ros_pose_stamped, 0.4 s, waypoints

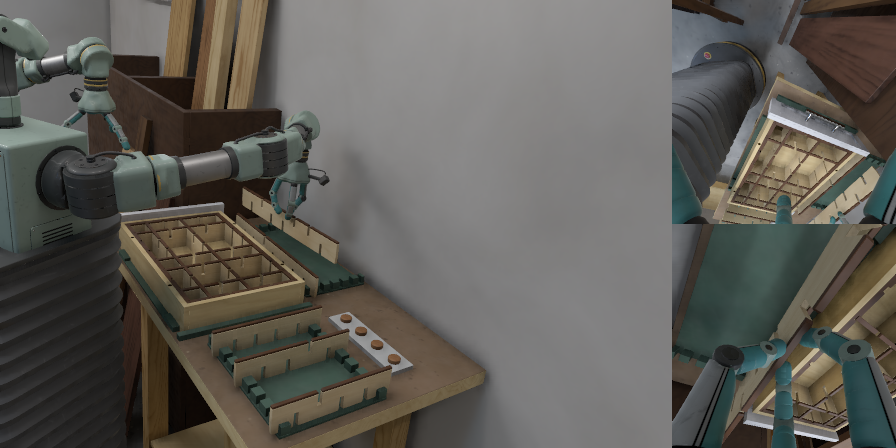R 621 -307 147, -9 5 -99, -90 42 10, 21, tips 0 -6 144, 22 12 148, -22 12 147. L 444 210 264, 0 -1 -100, 89 45 0, 142, tips 0 109 127, 95 -55 129, -95 -55 129. Base. Camera -691 -1046 715, 85 38 -37, 44 -89 11
right_pose: {position: {x: 0.6205, y: -0.3073, z: 0.1467}, orientation: {x: 0.536, y: -0.843, z: -0.045, w: 0.025}}
right_gripper: {position: 0.0210}
right_thumb: {thumb_x: 0.0000, thumb_y: -0.0061, thumb_z: 0.1443}
right_index: {index_x: 0.0215, index_y: 0.0117, index_z: 0.1477}
right_middle: {middle_x: -0.0218, middle_y: 0.0120, middle_z: 0.1471}
left_pose: {position: {x: 0.4445, y: 0.2097, z: 0.2640}, orientation: {x: 0.526, y: 0.851, z: -0.002, w: 0.002}}
left_gripper: {position: 0.1421}
left_thumb: {thumb_x: 0.0000, thumb_y: 0.1092, thumb_z: 0.1270}
left_index: {index_x: 0.0949, index_y: -0.0549, index_z: 0.1290}
left_middle: {middle_x: -0.0949, middle_y: -0.0548, middle_z: 0.1290}
base: {forward: 0.0000, left: 0.0000, turn_left: 0.000}

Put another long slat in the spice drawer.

right_pose: {position: {x: 0.5665, y: -0.2741, z: 0.1501}, orientation: {x: 0.726, y: -0.685, z: -0.041, w: 0.034}}
right_gripper: {position: 0.0061}
right_thumb: {thumb_x: 0.0000, thumb_y: 0.0100, thumb_z: 0.1345}
right_index: {index_x: 0.0195, index_y: -0.0012, index_z: 0.1441}
right_middle: {middle_x: -0.0198, middle_y: -0.0009, middle_z: 0.1438}
left_pose: {position: {x: 0.4444, y: 0.2099, z: 0.2647}, orientation: {x: 0.525, y: 0.851, z: -0.002, w: 0.002}}
left_thumb: {thumb_x: 0.0000, thumb_y: 0.1093, thumb_z: 0.1269}
left_index: {index_x: 0.0957, index_y: -0.0555, index_z: 0.1280}
left_middle: {middle_x: -0.0957, middle_y: -0.0554, middle_z: 0.1280}
base: {forward: -0.0002, left: -0.0001, turn_left: 0.000}
